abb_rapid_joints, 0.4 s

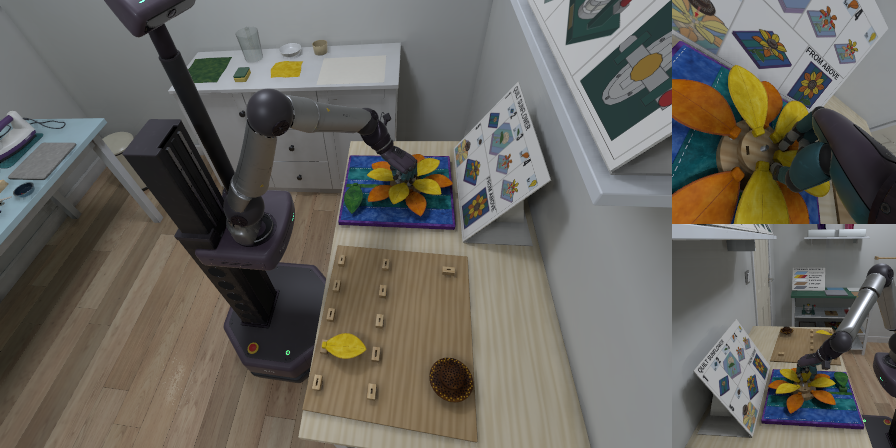R joints -3 27 43 104 -71 57 97, 514 207 69, 3 -11 -99, 96 -28 6, 11, tips 14 29 124, 15 65 126, 7 45 63, -10 43 56, -22 42 51. Torso joints 555. Base. Camera 514 -606 883, -18 60 -78, 98 16 -11
MoveAbsJ [-2.5,27.5,42.7,104.1,-71.1,57.4,96.5], vmax, fine, tool0;
g_MoveTo 10.7;
Set_thumb [14.5,28.9,124.2];
Set_index [14.9,64.6,126.0];
Set_middle [7.0,44.7,62.5];
Set_ring [-10.5,42.9,56.1];
Set_little [-21.7,41.7,51.2];
Set_torso [555.4];
Set_base [0.0,0.0,0.0];

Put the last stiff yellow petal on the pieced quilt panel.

MoveAbsJ [0.9,21.4,44.7,102.7,-63.8,59.0,89.7], vmax, fine, tool0;
g_MoveTo 10.3;
Set_thumb [14.6,28.8,124.3];
Set_index [15.0,63.9,125.9];
Set_middle [6.0,43.1,68.9];
Set_ring [-9.9,40.4,61.4];
Set_little [-21.4,40.0,56.0];
Set_base [-0.3,-0.2,0.0];
